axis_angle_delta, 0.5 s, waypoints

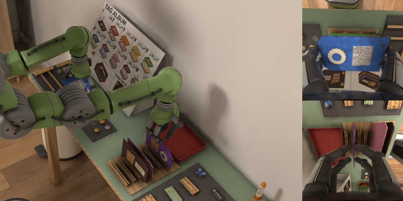R 613 -235 125, 0 0 -100, -100 -7 0, 8, tips 19 -12 146, 18 12 146, -18 12 146, -18 -11 146. L 491 159 70, -1 0 -100, -7 100 0, 126, tips 18 82 141, 18 -83 141, -18 -83 141, -18 83 141. Base. Camera -11 -1001 1239, 43 58 -70, 84 -53 8

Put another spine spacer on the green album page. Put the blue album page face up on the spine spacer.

right position: 0.1 0.0 -0.1; gripper: 0.8; thumb: 0.0 0.0 0.0; index: 0.0 0.0 0.0; middle: 0.0 0.0 0.0; ring: 0.0 0.0 0.0
left position: 0.1 0.0 -0.4; rotation: 0.44 -0.88 -0.17 0.2; thumb: 0.0 -0.2 0.1; index: 0.0 0.4 0.2; middle: 0.0 0.6 0.3; ring: 0.0 -0.7 0.4
base: 0.0 0.0 0.0
